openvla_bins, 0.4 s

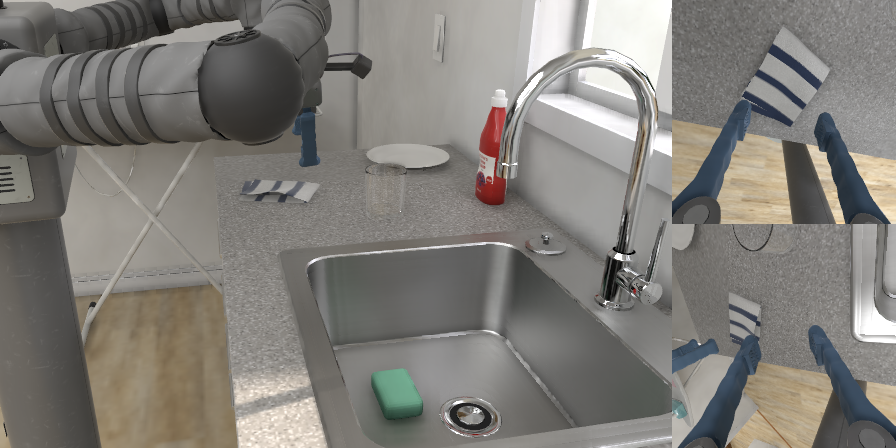R -51 -137 1070, 1 61 80, 19 78 -60, 60. L -139 -199 1305, 6 95 32, 30 29 -91, 79. Camera 1373, 0 -92 -39

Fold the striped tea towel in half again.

128 128 128 128 128 128 122 121 134 137 112 73 117 134
